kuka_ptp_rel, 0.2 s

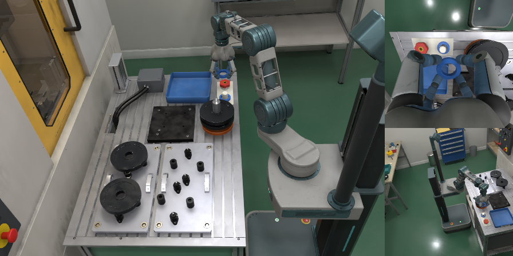R joints 55 6 18 91 0 71 -107, 350 -484 188, 0 0 -100, 69 72 0, 50, tips 0 -34 157, 34 0 157, 0 35 157, -35 0 157. Torso joints 590. Base. Camera 304 899 1203, 11 -70 -70, -99 -7 -9

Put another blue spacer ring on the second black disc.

PTP_REL {A1 -1.76, A2 -0.16, A3 -5.15, A4 3.85, A5 -0.06, A6 1.30, A7 1.97}
GRIP(35.5)
